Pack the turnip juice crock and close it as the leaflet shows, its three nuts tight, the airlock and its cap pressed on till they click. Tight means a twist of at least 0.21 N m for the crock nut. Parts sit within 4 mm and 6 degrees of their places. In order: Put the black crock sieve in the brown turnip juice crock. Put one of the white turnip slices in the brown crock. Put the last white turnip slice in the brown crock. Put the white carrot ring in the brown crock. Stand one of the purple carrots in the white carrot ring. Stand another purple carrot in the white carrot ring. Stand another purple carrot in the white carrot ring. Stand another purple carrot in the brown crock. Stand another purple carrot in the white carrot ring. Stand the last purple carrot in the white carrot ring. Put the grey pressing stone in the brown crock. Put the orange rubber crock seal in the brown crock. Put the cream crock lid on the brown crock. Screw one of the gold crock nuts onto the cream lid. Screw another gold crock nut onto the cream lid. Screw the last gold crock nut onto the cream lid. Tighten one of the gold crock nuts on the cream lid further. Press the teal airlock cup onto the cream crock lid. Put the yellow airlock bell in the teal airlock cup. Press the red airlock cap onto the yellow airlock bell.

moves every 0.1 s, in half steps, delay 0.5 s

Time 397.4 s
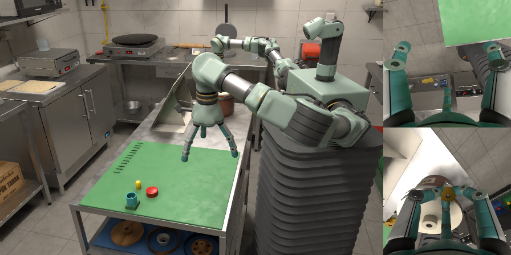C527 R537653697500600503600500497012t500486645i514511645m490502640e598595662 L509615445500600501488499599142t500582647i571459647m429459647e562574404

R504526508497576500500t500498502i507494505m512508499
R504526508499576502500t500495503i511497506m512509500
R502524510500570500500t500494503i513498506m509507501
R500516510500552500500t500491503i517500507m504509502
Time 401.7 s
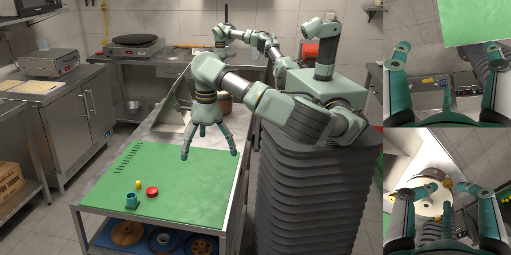C527 R539639700501600500600499504044t500470647i526515647m474515647e598588661 L509615447500600500488500599142t500582647i571459647m429459647e562574404

R484496469502498501500 B497492495
R482496465 B496491494
R479496462500496500500 B496490494
R475498461500496500500 B496489493
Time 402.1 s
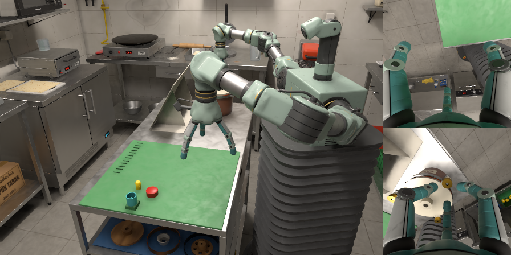C527 R540638701500600500600499504044t500470647i526515647m474515647e599588662 L509615449500600500489500599142t500582647i571459647m429459647e562574405

R473498457500496500500 B496488492
R470500455500496500500 B495488492
R468498451500496500500 B495487492
R468496448499496502500 B495486491
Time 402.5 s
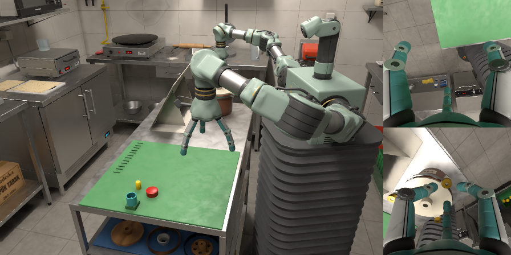C527 R540638701500600501600500504044t500470647i526515647m474515647e601588666 L508615454500600500490500600142t500582647i571459647m429459647e561574410

R466496446499496502500 B495485490
R465498445499494502500e473510501 B494485490
R462498443500494500500 B494484490
R461498440500494500500 B494484490
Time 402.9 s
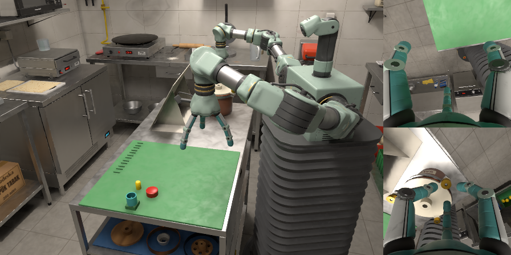C527 R540639701501600501600499504044t500470647i526515647m474515647e604588671 L508615462500600500492500600142t500582647i571459647m429459647e560574416

R461496440 B494484490
R460496439499494502500 B493484489
R460496439 B493483489
R458496437499494502500 B494483489
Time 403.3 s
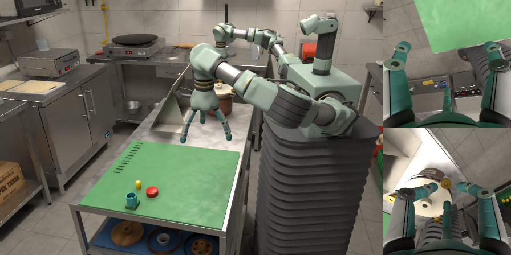C527 R540639701500600500600500504044t500470647i526515647m474515647e607588678 L508615471500600500495500600142t500582647i571459647m429459647e559574424

R460498439 B494483489
R457498439500494500500 B494483489
R458496437500494500500 B493483490
R460496439 B494484490
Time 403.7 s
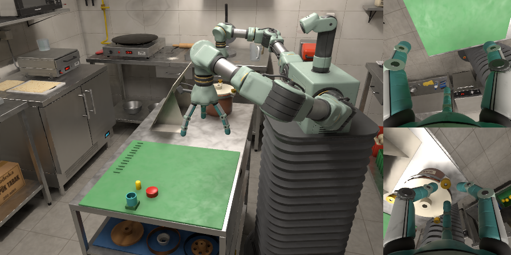C527 R541638701501600500600499504044t500470647i526515647m474515647e609588684 L509615482500600500498500600142t500582647i571459647m429459647e558574433

R461496440500494503500 B494484490
R463496441 B494485490
R462496445499494502500e460488488 B494485491
R465496448 B495486491
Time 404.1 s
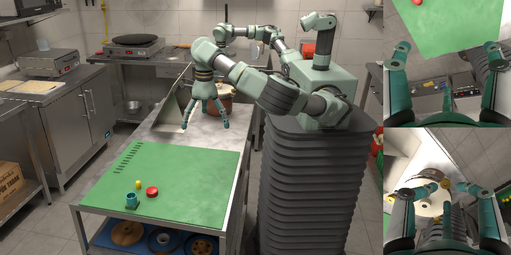C527 R541639701501600500600499504044t500470647i526515647m474515647e610584690 L509615493500600500501500600142t500582647i571459647m429459647e557574442

R467496449500496500500 B495486491
R467498452500496500500 B495487491
R468496453 B495488492
R472496456499496502500 B496489493
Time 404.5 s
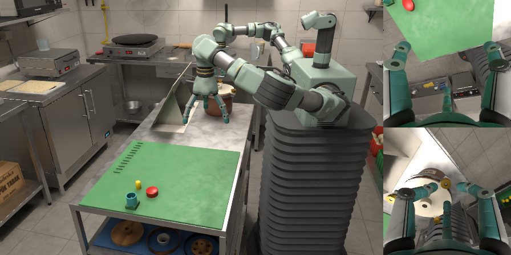C527 R541639701500600501600500504044t500470647i526515647m474515647e611581696 L510615503500600500504500600142t500582647i571459647m429459647e556574451

R475494458 B496490494
R476496463500496500500 B496491494
R480496468 B497492494
R483498470 B497492495
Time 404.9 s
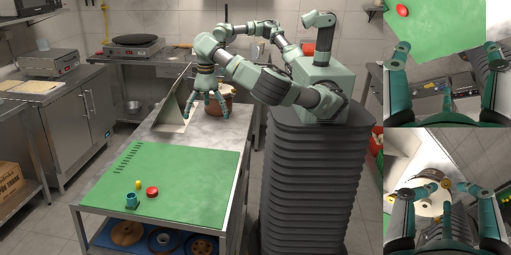C527 R540639701501600501600499504044t500470647i526515647m474515647e611578700 L511615512500600500507500600142t500582647i571459647m429459647e556574459

R485498475499498502500 B498493496
R489498478 B498495497
R493496484 B499497498
R494494485502498501500 B499498499
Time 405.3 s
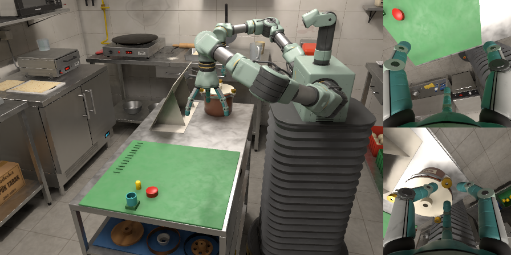C527 R540639700501600500600499504044t500470647i526515647m474515647e611576702 L513615518500600500509500600142t500582647i571459647m429459647e556574464

B499498499
R499496494
R500498497 B500499499
R498498493 B500498498
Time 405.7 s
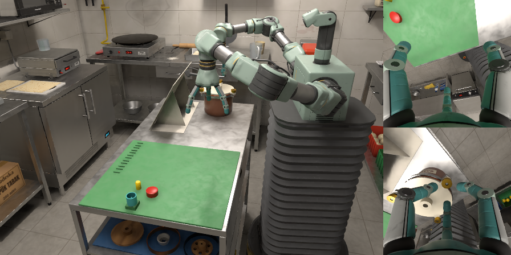C527 R540639700500600500600500504044t500470647i526515647m474515647e611575704 L513615522500600500510500600142t500582647i571459647m429459647e556574468

R494498485 B500496497
R492498481500498500500 B500494497
R491498477 B500493496
R489496473500496500500 B499492495
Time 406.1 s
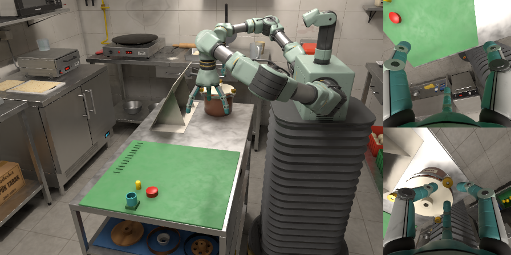C527 R540638700500600501600500504044t500470647i526515647m474515647e611574704 L513615522500600500510500600142t500582647i571459647m429459647e556574469

R487496466 B499490494
R485496462500496500500e470498489 B499489494
R483498458 B499488493
R480498455500496500500 B499487492
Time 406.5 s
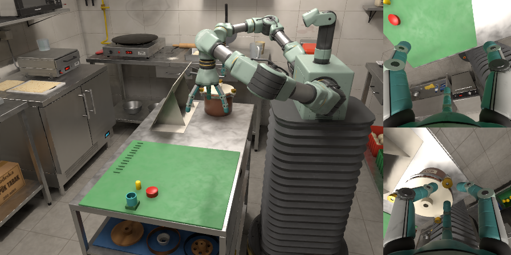C527 R540639700500600501600500504044t500470647i526515647m474515647e611574705 L513615525500600500511500599142t500582647i571459647m429459647e556574471

R477496450 B499486492
R476496447500496500500 B499485491
R474498443499496502500 B499484490
R473498442499494502500 B499483490
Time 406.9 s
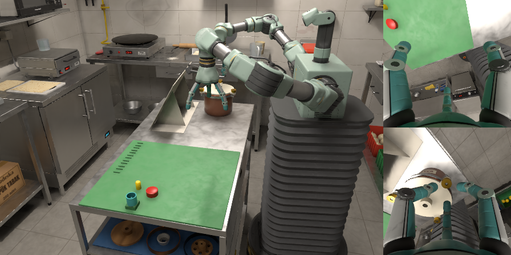C527 R540638701500600501600500504044t500470647i526515647m474515647e611573708 L513615531500600500512500599142t500582647i571459647m429459647e555574476

R473498442 B499483490
R473496439500494500500 B499483490
R471496437e453496475 B499483490
R471496435500494500500 B499483490
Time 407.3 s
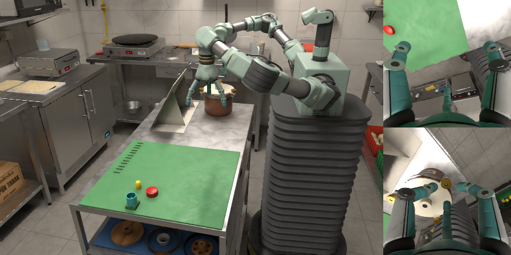C527 R540638701501600501600499504044t500470647i526515647m474515647e610571712 L513615540500600500515500599142t500582647i571459647m429459647e554574484

R471498435 B499482489
R472498436499494502500 B499482489
R473498439499494502500 B499483489
R471498440 B499483490
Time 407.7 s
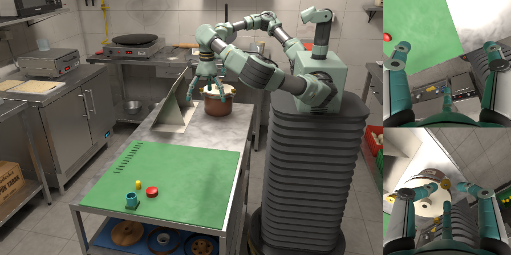C527 R540638701500600501600500504044t500470647i526515647m474515647e609569716 L514615551500600500518500598142t500582647i571459647m429459647e552574493

R473496439500496500500 B499483490
R473498442500496500500 B498484491
R475498446500494500500 B498485491
R476496447e459504474 B499486492
